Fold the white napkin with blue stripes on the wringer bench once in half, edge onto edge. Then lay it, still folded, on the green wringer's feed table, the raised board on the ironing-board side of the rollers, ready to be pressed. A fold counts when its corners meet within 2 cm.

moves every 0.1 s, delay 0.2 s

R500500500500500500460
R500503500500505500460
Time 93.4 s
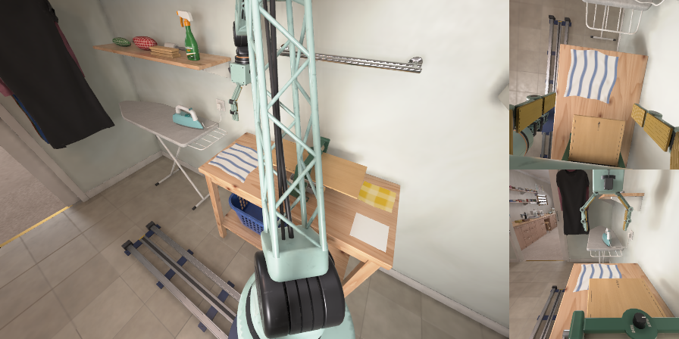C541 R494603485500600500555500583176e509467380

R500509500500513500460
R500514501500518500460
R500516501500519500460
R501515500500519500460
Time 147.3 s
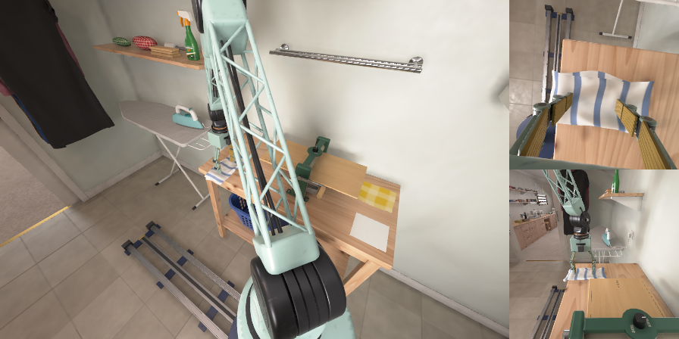C541 R460675468500600501556499583105e482495404

R488475483512500491500
R487484482511500491500
R487491482510500492500
R487493481510500492500
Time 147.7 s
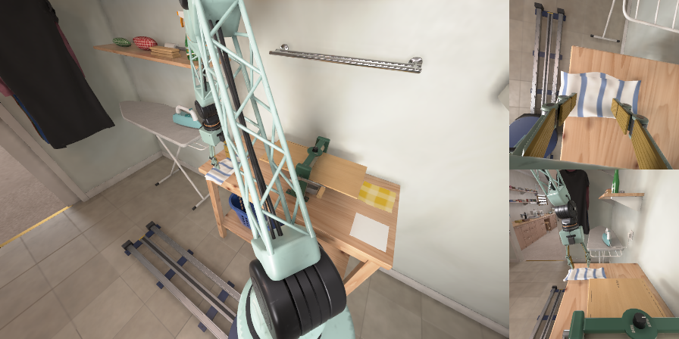C541 R457664463508599515555483582090e478484391

R487494482510500492500
R487495483509500492500
R488496482510501492500
R488498482511501492500
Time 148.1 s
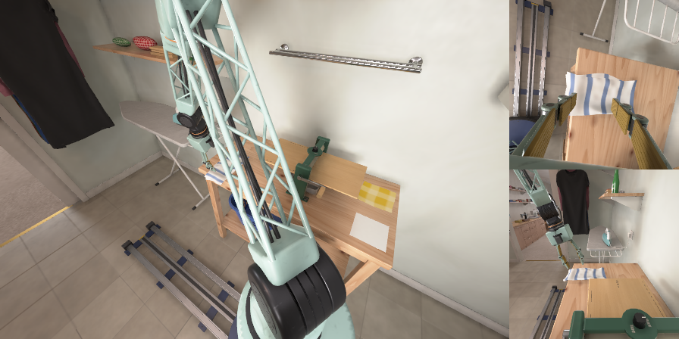C541 R452661456517594529552467579090e469479381

R486500481512500491500
R486504479513500490500
R485507478515500489500
R484509478516500488500
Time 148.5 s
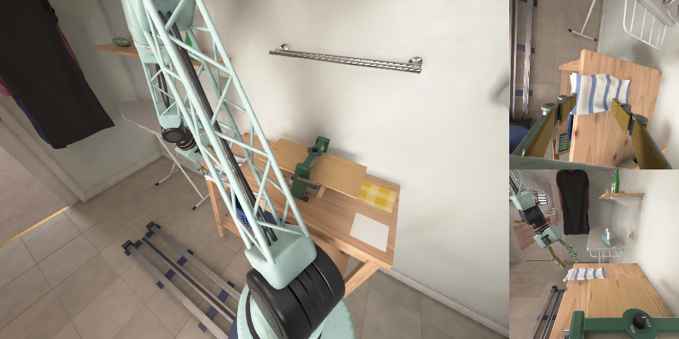C541 R447660448527586543548449572090e457479373

R485511479516501488500
R486513481517501488500
R488515482517500488500
R489516483516500488500
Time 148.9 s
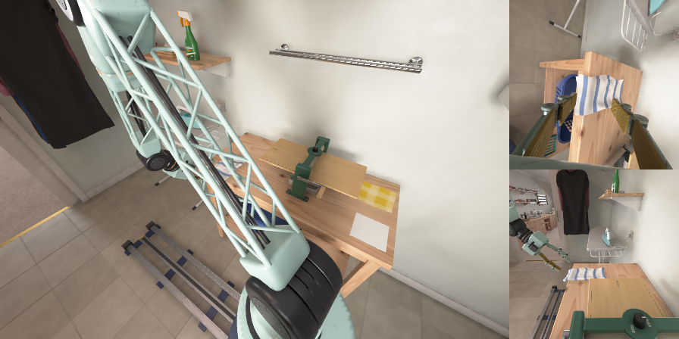C541 R440663439539570560539429558090e436489367

R491517485516501488500
R493520487516501488500
R494523488517500488500
R495525490516500489500
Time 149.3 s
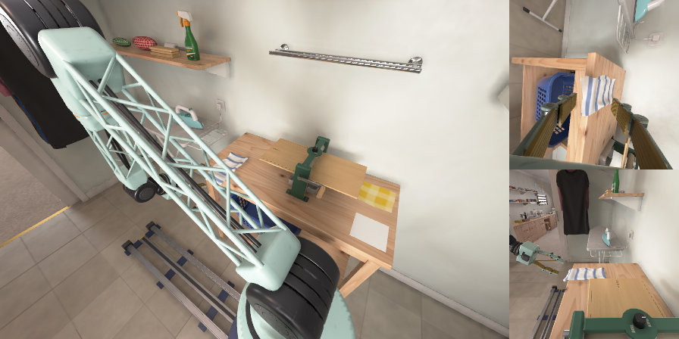C541 R436670433548549573527413541090e412508362

R496523492514500490500
R499514495509500494500
hold
hold
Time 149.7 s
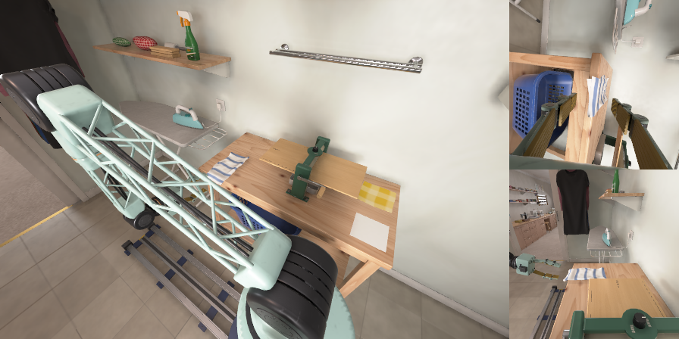C541 R434678429552529580516404524090e393536359

hold
hold
R506502510500501499486
R512505519
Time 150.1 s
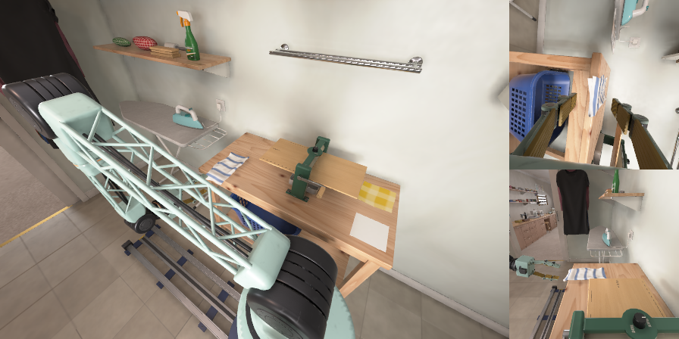C541 R434679429553525581514403520090e391540359

R517506526
R517504524500500500500
R516503523
R514502520500500500500
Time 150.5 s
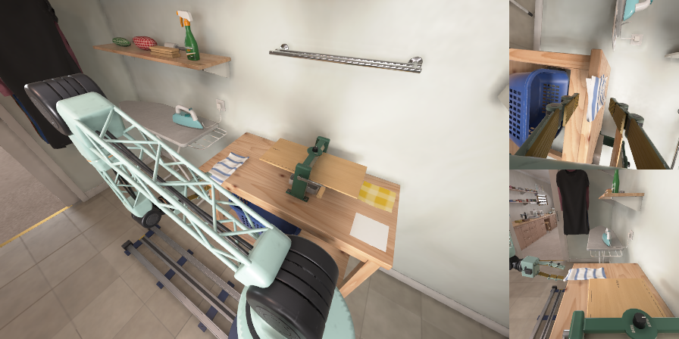C541 R439681437554524581513403520076e394542366

R508501512
hold
hold
hold
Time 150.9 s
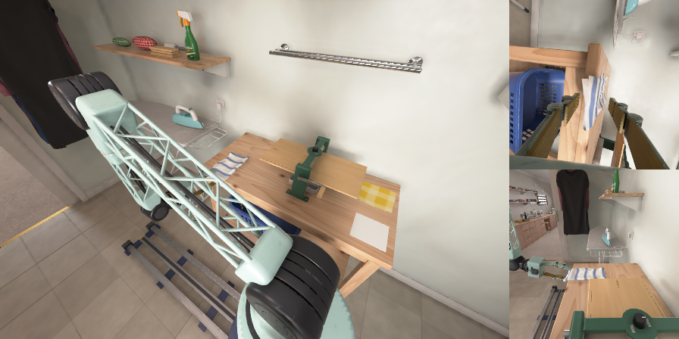C541 R443682443555524580513403520076e399543374

R500500500500500500460
R500500500500500500460
R500500500500500500460
hold
R499500500500500500460
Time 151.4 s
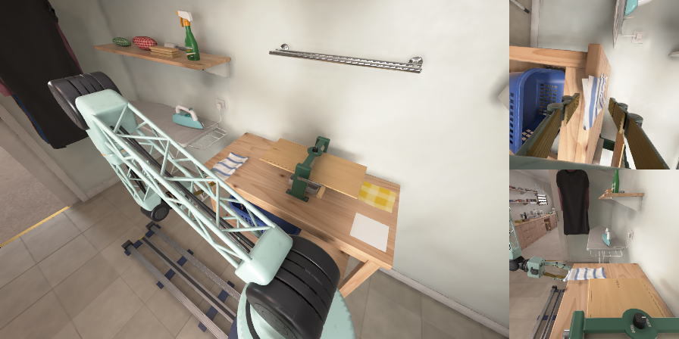C541 R443682443554524580513403520076e399543374

R499500500500500500460
R500500500500500500464
hold
hold
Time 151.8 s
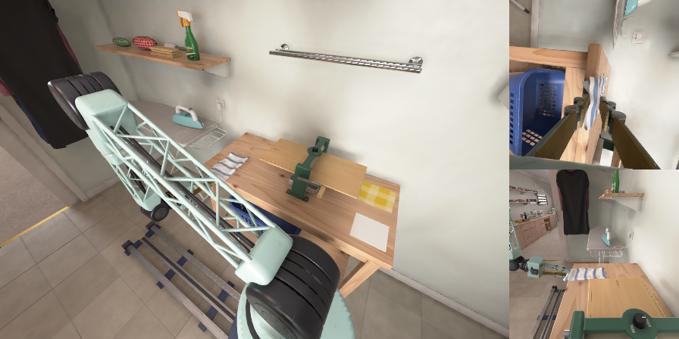C541 R443682443554524580513403520022e399543374

hold
hold
hold
R500487501496499503500
R501473502492499506500
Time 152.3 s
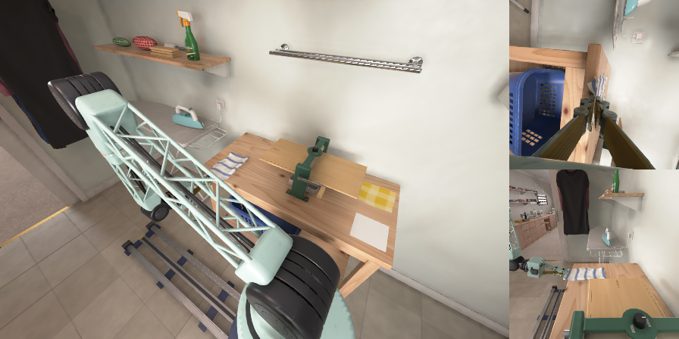C541 R443682443554524581513403520002e399543374

R504463504489500508500
R505461506489501507500
R507460509489501506500
R509457510490501506500
